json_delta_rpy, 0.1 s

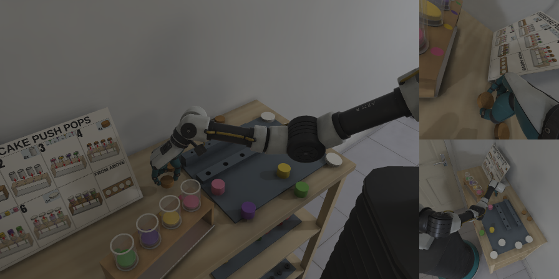R 628 -307 48, -1 0 -100, 92 39 0, 24, tips 15 19 125, 15 72 126, 7 45 64, -10 42 58, -22 42 52. Base. Camera 484 382 803, 1 -76 -65, -100 -2 1

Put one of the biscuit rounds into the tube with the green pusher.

{"arm": {"position": {"x": 3.5, "y": 10.7, "z": 10.0}, "rotation": {"roll": 0.4, "pitch": 0.1, "yaw": 0.8}, "grip": 0.09}}
